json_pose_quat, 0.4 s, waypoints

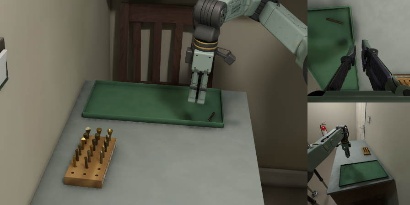R 574 -6 113, 6 -1 -100, 8 100 0, 13. Base. Camera 635 1270 790, 4 -87 -49, -100 -7 4
{"arm": {"position": [0.574, -0.006, 0.113], "rotation": [0.031, 0.041, 0.999, -0.001], "gripper": 0.013}, "base": [0.000, 0.000, 0.000]}

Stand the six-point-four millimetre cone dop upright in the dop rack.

{"arm": {"position": [0.554, -0.029, 0.110], "rotation": [0.002, 0.261, 0.965, -0.014]}}
